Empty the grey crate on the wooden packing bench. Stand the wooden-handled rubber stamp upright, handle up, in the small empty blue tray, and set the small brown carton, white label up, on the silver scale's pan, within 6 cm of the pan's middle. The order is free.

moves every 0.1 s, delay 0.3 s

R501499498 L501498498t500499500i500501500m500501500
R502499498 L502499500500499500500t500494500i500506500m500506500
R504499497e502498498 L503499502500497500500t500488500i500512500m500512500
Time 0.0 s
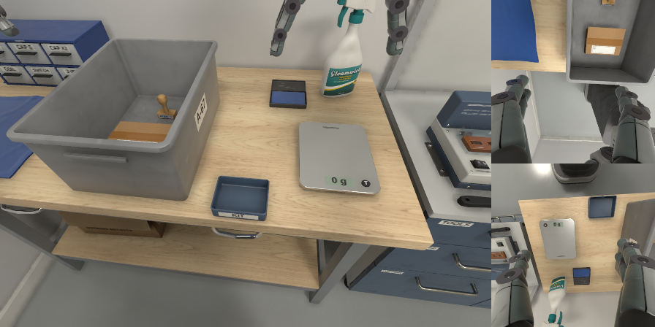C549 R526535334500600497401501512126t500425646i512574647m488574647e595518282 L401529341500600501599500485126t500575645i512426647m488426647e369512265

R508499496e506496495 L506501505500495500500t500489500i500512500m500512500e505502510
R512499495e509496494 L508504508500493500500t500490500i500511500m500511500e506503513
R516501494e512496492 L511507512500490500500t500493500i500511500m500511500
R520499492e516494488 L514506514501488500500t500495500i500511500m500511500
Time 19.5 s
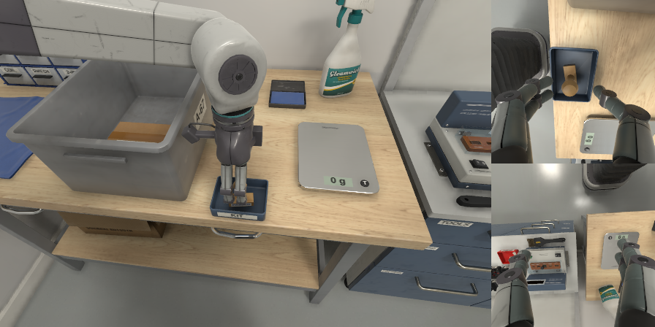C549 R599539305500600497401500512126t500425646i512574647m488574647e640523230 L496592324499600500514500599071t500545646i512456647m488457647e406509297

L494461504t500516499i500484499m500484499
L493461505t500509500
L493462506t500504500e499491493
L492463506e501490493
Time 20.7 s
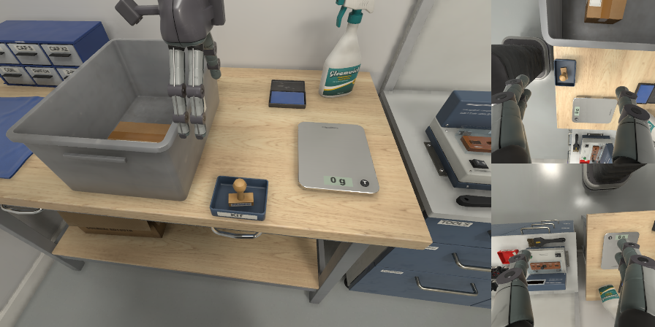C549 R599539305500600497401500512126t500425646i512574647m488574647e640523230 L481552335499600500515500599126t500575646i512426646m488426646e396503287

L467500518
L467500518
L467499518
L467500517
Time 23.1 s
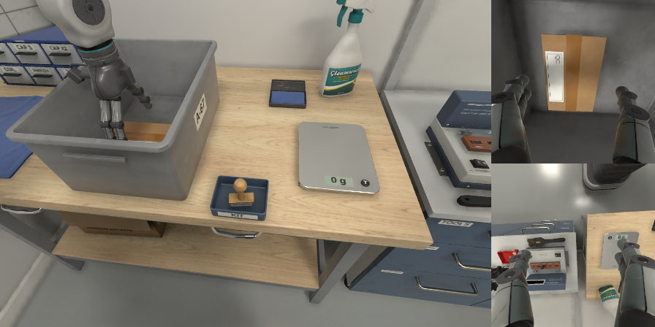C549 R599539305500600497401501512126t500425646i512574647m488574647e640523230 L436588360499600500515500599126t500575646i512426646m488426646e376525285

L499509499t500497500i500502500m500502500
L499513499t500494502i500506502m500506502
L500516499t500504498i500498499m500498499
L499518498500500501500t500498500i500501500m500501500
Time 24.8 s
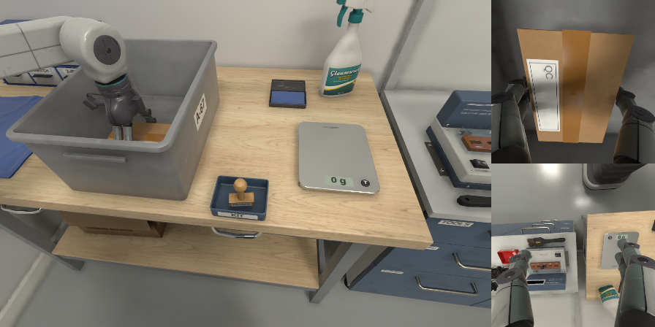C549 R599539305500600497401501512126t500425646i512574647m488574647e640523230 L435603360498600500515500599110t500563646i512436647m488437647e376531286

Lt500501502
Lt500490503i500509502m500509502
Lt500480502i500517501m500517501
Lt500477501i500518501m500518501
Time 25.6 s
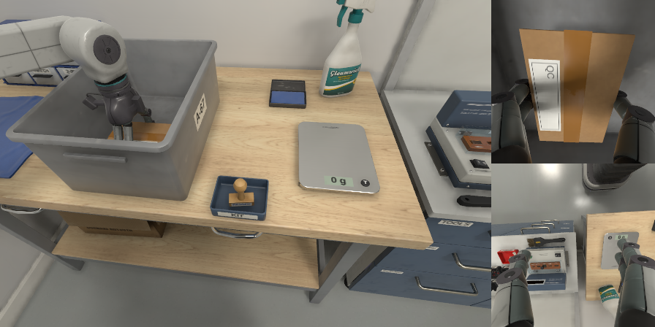C549 R599539305500600497401501512126t500425646i512574647m488574647e640523230 L436603360498600500515500599093t500556647i512446647m488446647e376531286

hold
hold
hold
L501498500
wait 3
L500496499
L500493499
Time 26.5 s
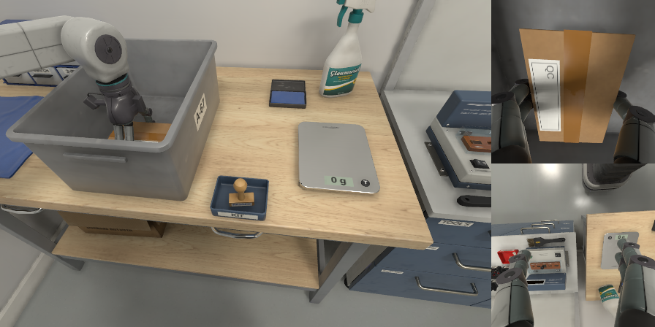C549 R599539305500600497401501512126t500425646i512574647m488574647e640523230 L436603360498600500515500599093t500556646i512446647m488446647e376530287

L499489499e503495500
L499485499e504493501
L500480499
L500478499
L501480500
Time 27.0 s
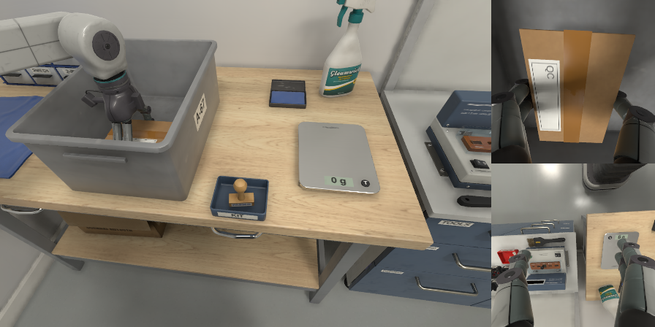C549 R599539305500600497401501512126t500425646i512574647m488574647e640523229 L436600360498600500515500599093t500556646i512447647m488447647e376529286

L501483500
L500489499
hold
hold
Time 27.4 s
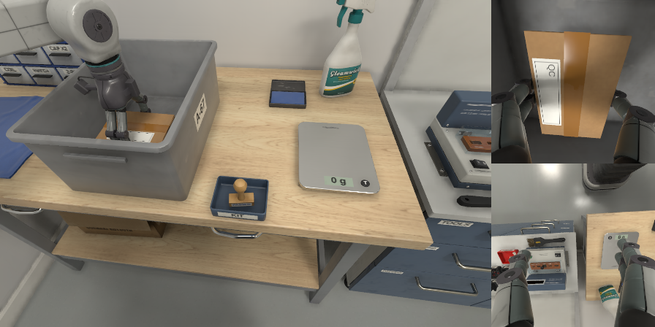C549 R599539305500600497401501512126t500425646i512574647m488574647e640523230 L436593360498600500515500599093t500557646i512447647m488447647e376527285

hold
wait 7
L500495499
L500492499
L500488499
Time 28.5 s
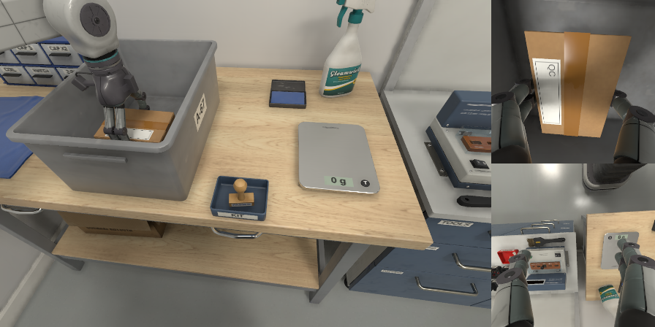C549 R599539305500600497401501512126t500425646i512574647m488574647e640523230 L436592360498600500515500599093t500557646i512447647m488447647e376527285

L500486498
L500482498
L501480498
L501480499
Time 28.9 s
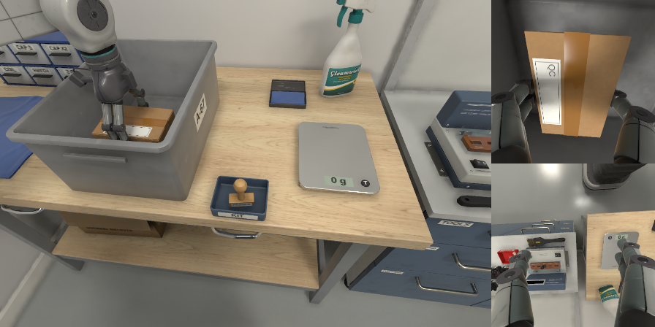C549 R599539305500600497401501512126t500425646i512574647m488574647e640523229 L436589360498600500515500599093t500557646i512447647m488447647e376526285

L501482498
L500485499
L500488499
hold
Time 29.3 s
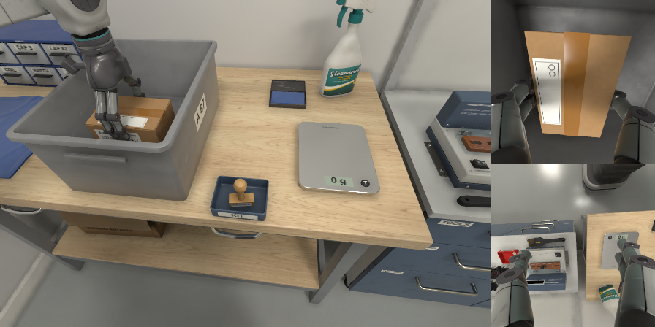C549 R599539305500600497401501512126t500425646i512574647m488574647e640523230 L436581360498600500515500599093t500557646i512447647m488447647e377524285

L500496498
hold
L500497499
hold
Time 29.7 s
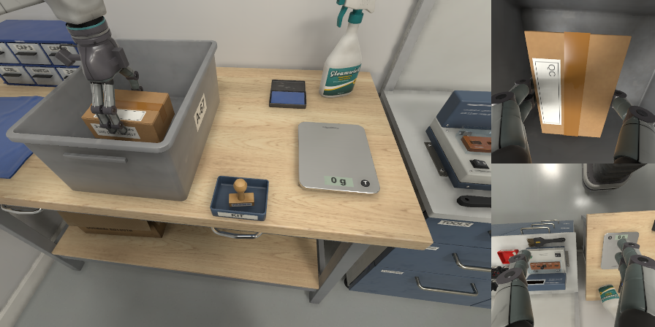C549 R599539305500600497401501512126t500425646i512574647m488574647e640523230 L436579360498600500515500599093t500557646i512447647m488447647e377523284

L500494499
L499490499
L499485498e504494501
L499482498e505492501
L500477498e506492502
L500473499e506493502
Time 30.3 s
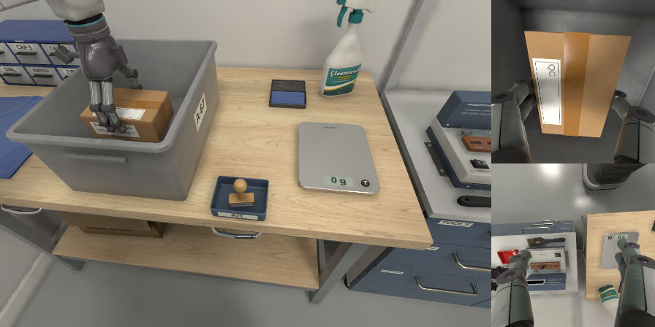C549 R599539305500600497401501512126t500425646i512574647m488574647e640523229 L436577360498600500515500599093t500557646i512447647m488447647e377522284

L500470499e508490502
L501468498
L504467497
L507468498499500499500
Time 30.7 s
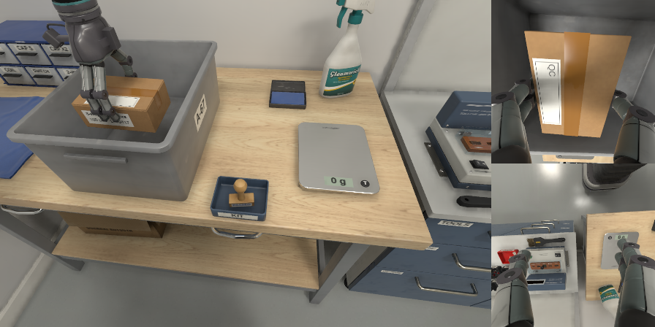C549 R599539305500600497401501512126t500425646i512574647m488574647e640523230 L436567360498600500515500599093t500557646i512447647m488447647e379518284

L512470499
L517472499
L522479497
L526485496
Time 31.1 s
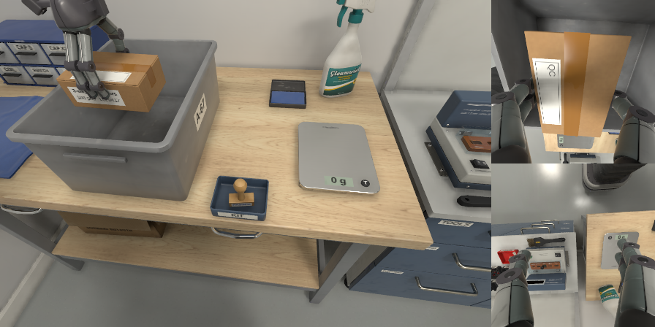C549 R599539305500600497401501512126t500425646i512574647m488574647e640523230 L438555360499600499515501599093t500557646i512447647m488447647e383514285

L528491495
L529494495e519492509
L528496496e519493509
L528495496e519495509
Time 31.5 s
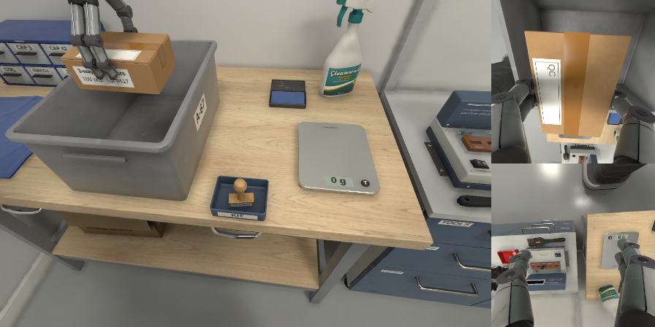C549 R599539305500600497401501512126t500425646i512574647m488574647e640523230 L448547359499600499515501599093t500557646i512447647m488447647e389510288

L528496497e520496510
L530497497e522496510
L531496496500500499500
L530498495
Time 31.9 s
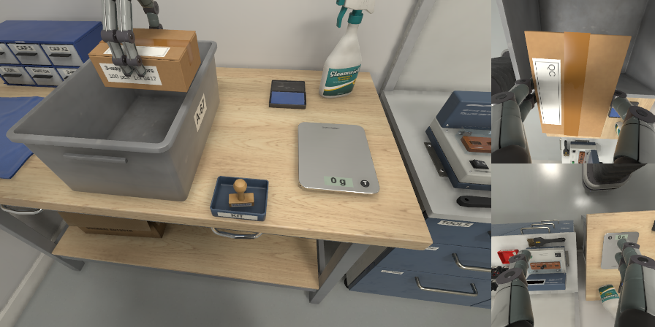C549 R599539305500600497401501512126t500425646i512574647m488574647e640523230 L461546358499600499515501599093t500557646i512447647m488447647e396508291

L531497495
L531498495
L530497496
L529497496
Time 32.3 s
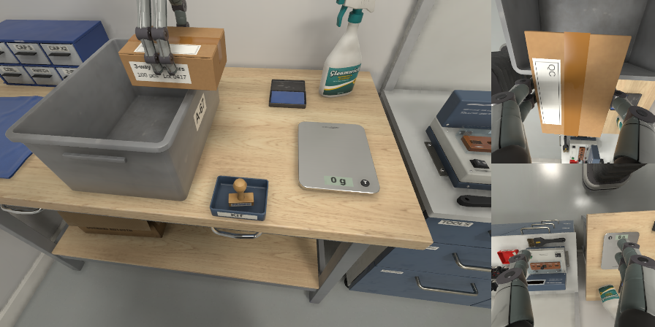C549 R599539305500600497401501512126t500425646i512574647m488574647e640523229 L474546356500600499515501599093t500557646i512447647m488447647e405506294

L530497496499500499500
L529498496
L529499496e527499506
L529501495e527499505
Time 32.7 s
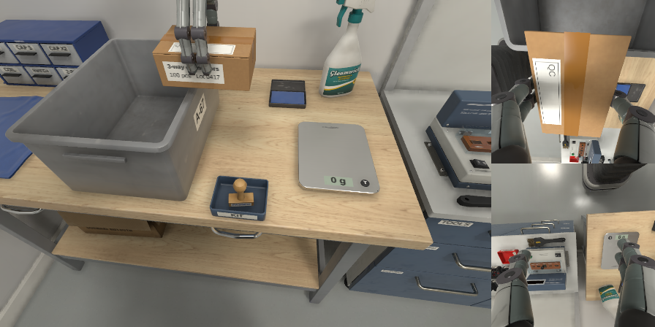C549 R599539305500600497401500512126t500425646i512574647m488574647e640523229 L488546355500600499515501599093t500557646i512447647m488447647e415505297

L530503495e527502506
L528506497e526506507
L527508499e527507507
L526511499e526508506
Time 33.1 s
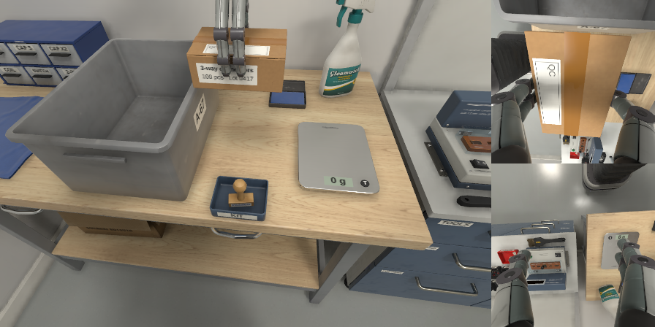C549 R599539305500600497401500512126t500425646i512574647m488574647e640523229 L501547354500600498515502599093t500557646i512447647m488447647e425505299

L525512497e524507505
L523514496
L523514497500500499500t500476499
L523515498
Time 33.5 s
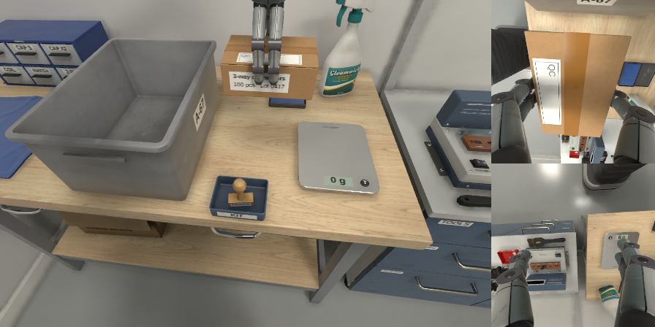C549 R599539305500600497401500512126t500425646i512574647m488574647e640522229 L513551353500600498515502599093t500557646i512447647m488447647e434507301

L524515499
L524515498
L524514497t500478500i500519500m500520500
L523513497500501499500
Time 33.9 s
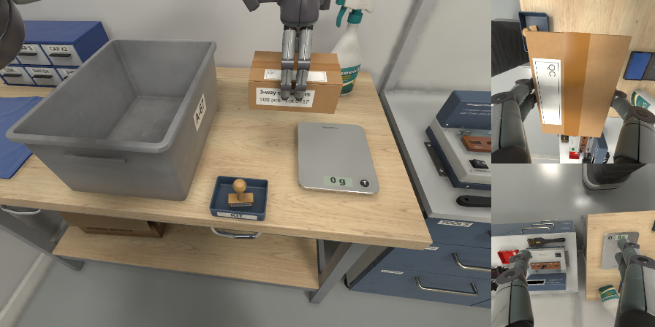C549 R599539305500600497401500512126t500425646i512574647m488574647e640523230 L524559353500600497515503599093t500557646i512447647m488447647e443511303

L523513498t500479500m500519500
L524514498i500518500m500518500
L523517498
L520519499t500478500
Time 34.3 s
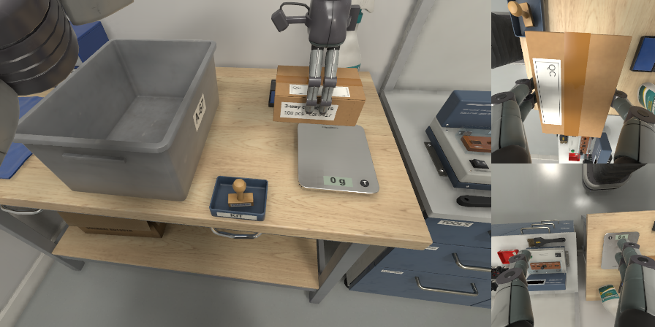C549 R599539305500600497401500512126t500425646i512574647m488574647e640523230 L534566352501600497516503599093t500557646i512447647m488447647e452516303

L517522499
L514523498
L510525498500500499500
L505525499
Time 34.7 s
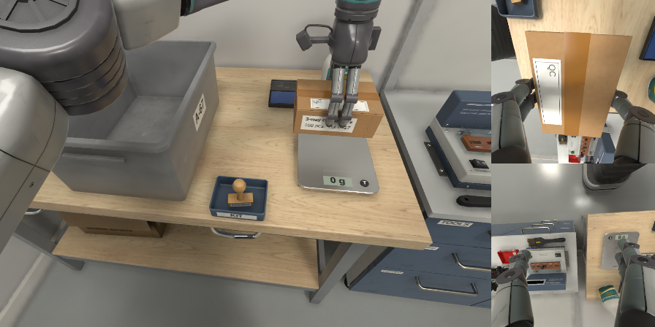C549 R599539305500600497401500512126t500425646i512574647m488574647e640522230 L544575352501600497516503599093t500557646i512447647m488447647e462522303

L502520500
L500515499
L500509499
L499506499
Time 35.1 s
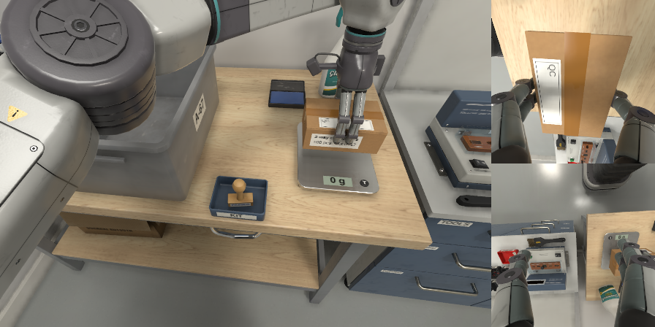C549 R599539305500600497401500512126t500425646i512574647m488574647e640522230 L548586353501600496516503599093t500557646i512447647m488447647e465528304

hold
hold
hold
hold
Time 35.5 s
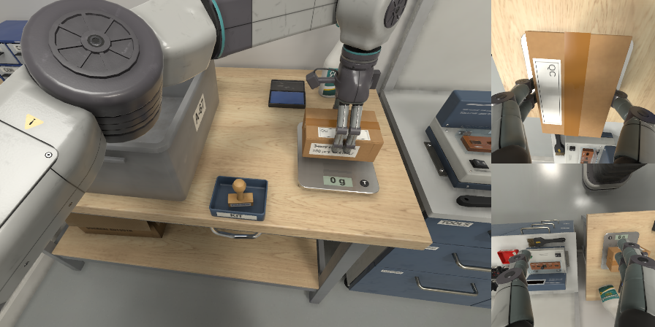C549 R599539305500600497401500512126t500425646i512574647m488574647e640522230 L549591353501600496516503599093t500557646i512447647m488447647e465530304

hold
L497497498
hold
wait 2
L499498499
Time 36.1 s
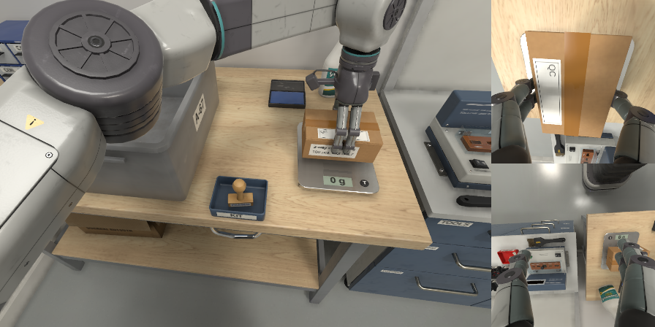C549 R599539305500600497401500512126t500425646i512574647m488574647e640522230 L549591353502600496516503599093t500557646i512447647m488447647e464530304

L500500499
L500502499
L500503499
L499503499
L499503499
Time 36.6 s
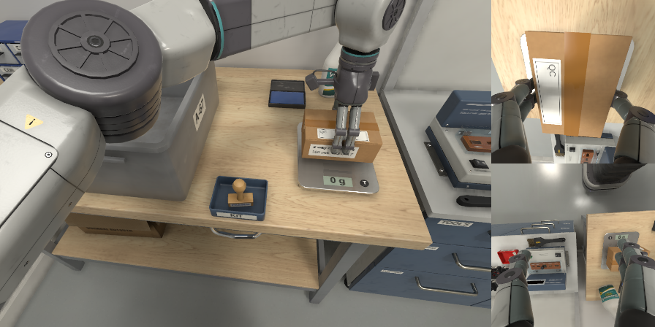C549 R599539305500600497401500512126t500425646i512574647m488574647e640522230 L549592353502600496516503599093t500557646i512447647m488447647e465530304

L499503499
L499503499
L499502499
hold
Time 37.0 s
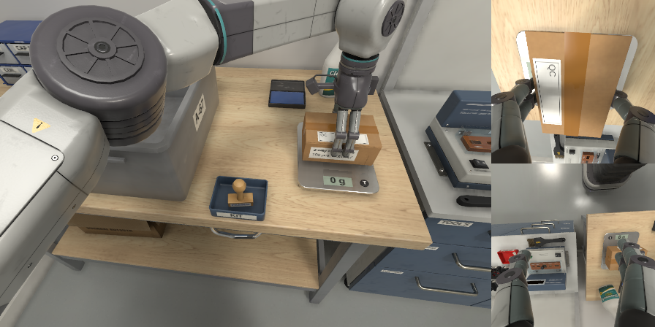C549 R599539305500600497401500512126t500425646i512574647m488574647e640522230 L550594353502600496516503599093t500557646i512447647m488447647e466532305

L498499498
L498499498
L498499498
L498499498
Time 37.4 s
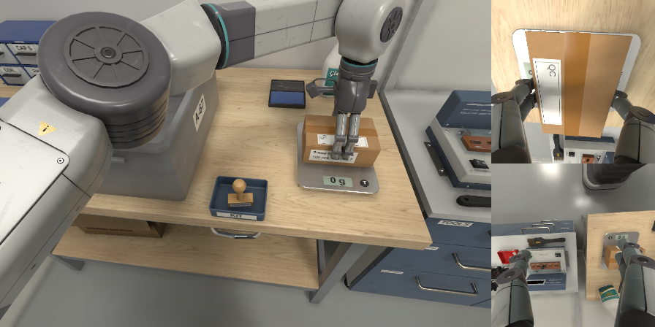C549 R599539305500600497401500512126t500425646i512574647m488574647e640522230 L550596353502600496516503599093t500557646i512447647m488447647e466532305

L498499498
L499499498
L499499498
L499500499
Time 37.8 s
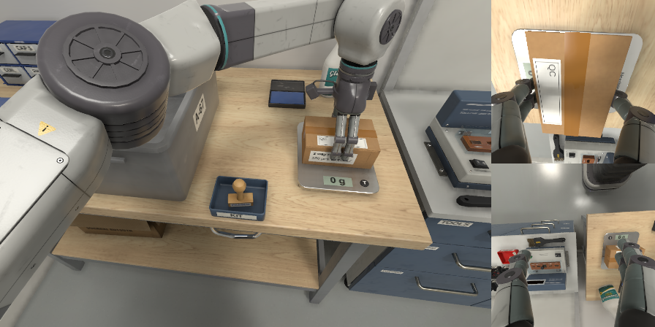C549 R599539305500600497401500512126t500425646i512574647m488574647e640522230 L550596353502600496516503599093t500557646i512447647m488447647e465532305

L498500499
hold
L498499498
hold
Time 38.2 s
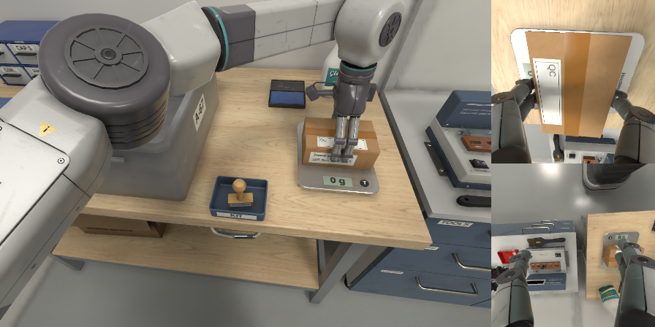C549 R599539305500600497401500512126t500425646i512574647m488574647e640522230 L550597353502600496516503599093t500557646i512447647m488447647e466533305

L498497498
hold
hold
L499497499
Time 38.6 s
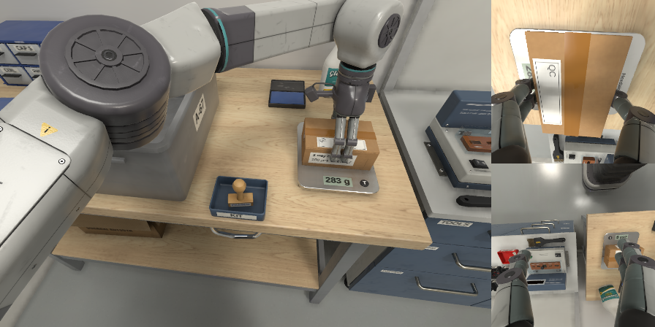C549 R599539305500600497401500512126t500425646i512574647m488574647e640523230 L550598353502600496516503599093t500557646i512447647m488447647e465533305

hold
hold
L498498499
L499499499t500484501i500513501m500513501
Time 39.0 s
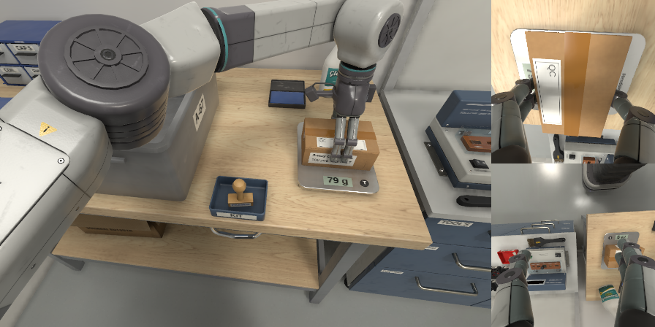C549 R599539305500600497401500512126t500425646i512574647m488574647e640522230 L550597353502600496516503599093t500557646i512447647m488447647e466533305

Lt500495500i500505500m500505500
L499499498500500500500t500501500i500499500m500499500
Lt500501500i500499500m500499500
Lt500501500i500498500m500498500
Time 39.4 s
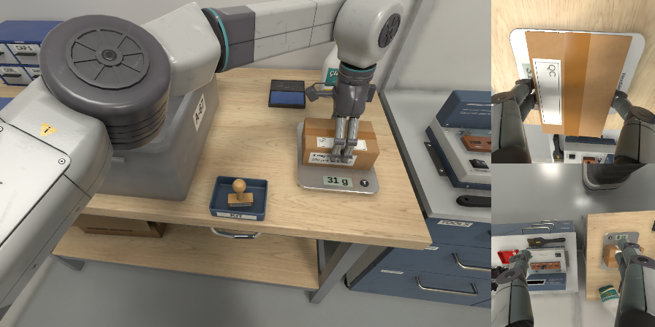C549 R599539305500600497401500512126t500425646i512574647m488574647e640523230 L550598353502600496516503599094t500557646i512447647m488447647e466533305

Lt500501500i500498500m500498500
Lt500504500i500494500m500495500
Lt500507500i500489500m500489500
Lt500511500i500487500m500487500
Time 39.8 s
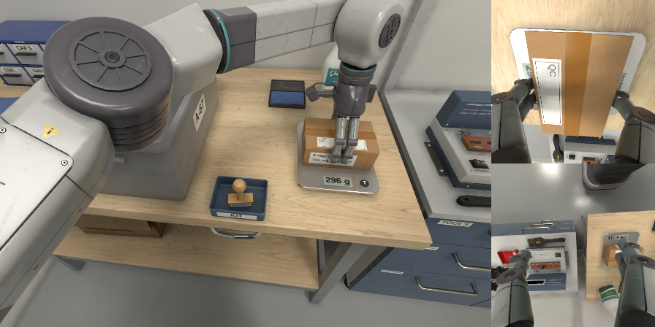C549 R599539305500600497401500512126t500425646i512574647m488574647e640523230 L550598353501600496516504599099t500561645i512444647m488444647e466533305

Lt500508500m500490500
hold
hold
hold
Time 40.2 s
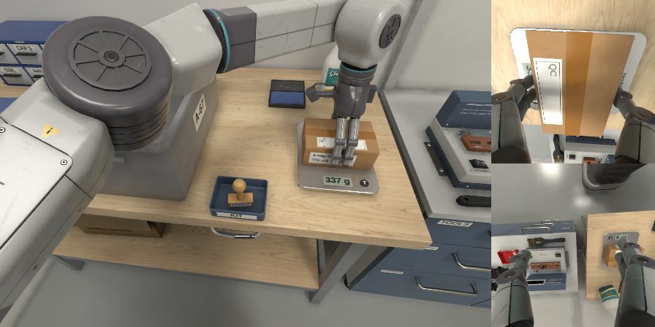C549 R599539305500600497401500512126t500425646i512574647m488574647e640523230 L550598353501600496516503599121t500570645i512432647m488432647e466533305

Lt500499500
L498498499t500502500i500497500m500498500
L498495499t500503500i500496500m500497500
L497492499m500497500
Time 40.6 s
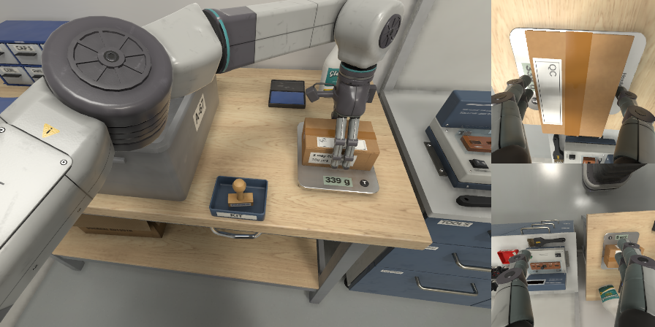C549 R599539305500600497401500512126t500425646i512574647m488574647e640523230 L550598353501600496516503599126t500572645i512430647m488429647e466533305

L498486499
L498481499
L498475497
L498471496501500501500
